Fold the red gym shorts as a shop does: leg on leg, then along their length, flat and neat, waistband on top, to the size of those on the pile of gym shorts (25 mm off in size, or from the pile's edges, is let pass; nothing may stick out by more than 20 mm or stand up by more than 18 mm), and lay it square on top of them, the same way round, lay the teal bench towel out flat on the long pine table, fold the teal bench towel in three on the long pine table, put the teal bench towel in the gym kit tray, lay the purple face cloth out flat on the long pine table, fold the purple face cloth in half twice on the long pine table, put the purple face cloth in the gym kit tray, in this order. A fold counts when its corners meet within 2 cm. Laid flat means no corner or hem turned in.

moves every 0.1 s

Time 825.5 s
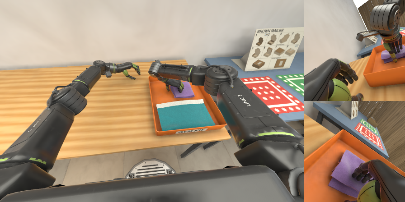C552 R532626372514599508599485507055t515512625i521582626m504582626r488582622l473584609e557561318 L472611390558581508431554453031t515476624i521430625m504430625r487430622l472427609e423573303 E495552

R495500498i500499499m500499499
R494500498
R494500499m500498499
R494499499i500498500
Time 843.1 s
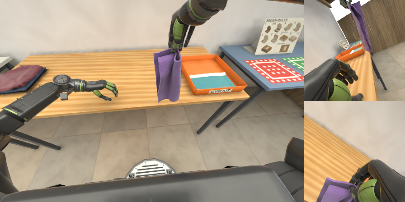C552 R514542337492599513493486599000t517544622i521558625m504555623r488553622l473555609e596506287 L443609341555584494420550467031t515476624i521430625m504430625r487430622l472427609e376574268 E495552

hold
hold
hold
hold
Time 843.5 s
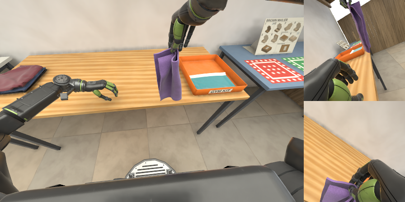C552 R514542337492599513493486599000t517544622i521558625m504555623r488553622l473555609e596506287 L443609341555584494420550467031t515476624i521430625m504430625r487430622l472427609e376574267 E495552

hold
hold
hold
hold
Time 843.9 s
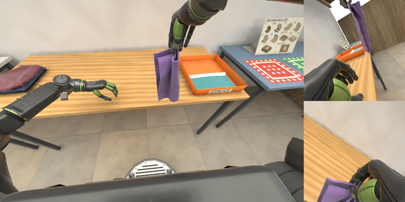C552 R514542337492599513493486599000t517544622i521558625m504555623r488553622l473555609e596506287 L443609341555584494420550467031t515476624i521430625m504430625r487430622l472427609e376574267 E495552

hold
hold
hold
hold
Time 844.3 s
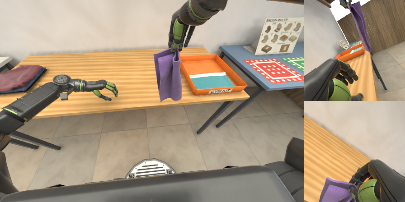C552 R514542337492599513493486599000t517544622i521558625m504555623r488553622l473555609e596506287 L443609341555584494420550467031t515476624i521430625m504430625r487430622l472427609e376574267 E495552

hold
hold
hold
hold
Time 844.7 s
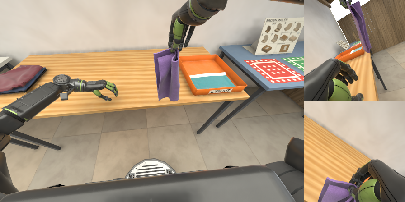C552 R514542337492599513493486599000t517544622i521558625m504555623r488553622l473555609e596506287 L443609341555584494420550467031t515476624i521430625m504430625r487430622l472427609e376574267 E495552

hold
hold
hold
hold
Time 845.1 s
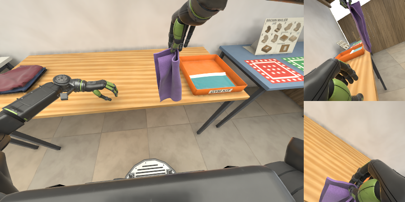C552 R514542337492599513493486599000t517544622i521558625m504555623r488553622l473555609e596506287 L443609341555584494420550467031t515476624i521430625m504430625r487430622l472427609e376574267 E495552

hold
hold
hold
hold
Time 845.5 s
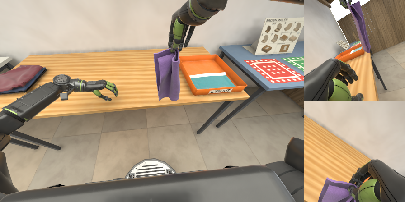C552 R514542337492599513493486599000t517544622i521558625m504555623r488553622l473555609e596506287 L443609341555584494420550467031t515476624i521430625m504430625r487430622l472427609e376574267 E495552

hold
hold
hold
hold
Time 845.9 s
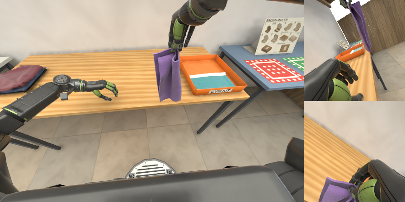C552 R514542337492599513493486599000t517544622i521558625m504555623r488553622l473555609e596506287 L443609341555584494420550467031t515476624i521430625m504430625r487430622l472427609e376574267 E495552

hold
hold
hold
hold
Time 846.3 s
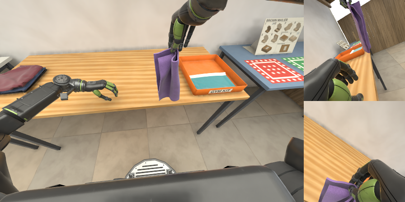C552 R514542337492599513493486599000t517544622i521558625m504555623r488553622l473555609e596506287 L443609341555584494420550467031t515476624i521430625m504430625r487430622l472427609e376574267 E495552

hold
hold
hold
hold
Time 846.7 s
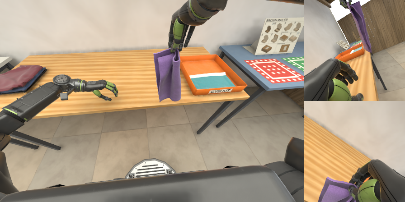C552 R514542337492599513493486599000t517544622i521558625m504555623r488553622l473555609e596506287 L443609341555584494420550467031t515476624i521430625m504430625r487430622l472427609e376574267 E495552

hold
hold
hold
hold
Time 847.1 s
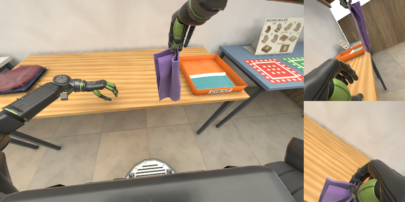C552 R514542337492599513493486599000t517544622i521558625m504555623r488553622l473555609e596506287 L443609341555584494420550467031t515476624i521430625m504430625r487430622l472427609e376574267 E495552

hold
hold
hold
hold
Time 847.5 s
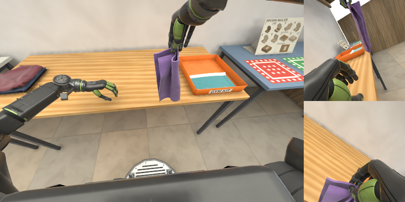C552 R514542337492599513493486599000t517544622i521558625m504555623r488553622l473555609e596506287 L443609341555584494420550467031t515476624i521430625m504430625r487430622l472427609e376574267 E495552

hold
hold
hold
hold
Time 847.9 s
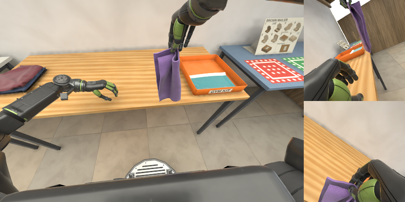C552 R514542337492599513493486599000t517544622i521558625m504555623r488553622l473555609e596506287 L443609341555584494420550467031t515476624i521430625m504430625r487430622l472427609e376574267 E495552

hold
hold
hold
hold
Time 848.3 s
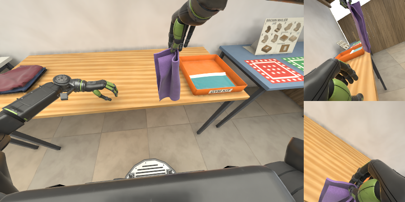C552 R514542337492599513493486599000t517544622i521558625m504555623r488553622l473555609e596506287 L443609341555584494420550467031t515476624i521430625m504430625r487430622l472427609e376574267 E495552

hold
hold
hold
hold
